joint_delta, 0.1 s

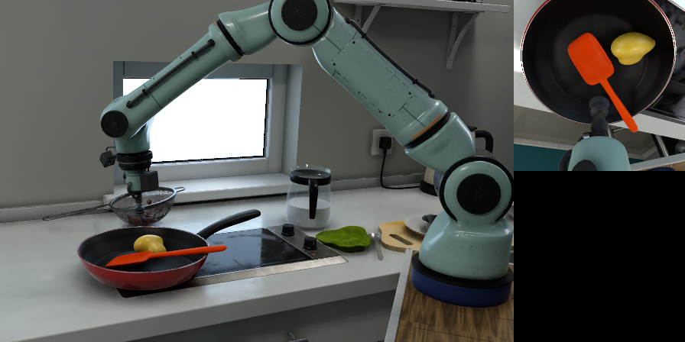R joints -8 44 5 85 -4 57 23, 872 -10 123, -10 -2 -100, -16 -99 3, 40. Camera 318 1025 497, 29 -93 -23, -95 -30 5

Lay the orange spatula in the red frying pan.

R495435492561506457499500
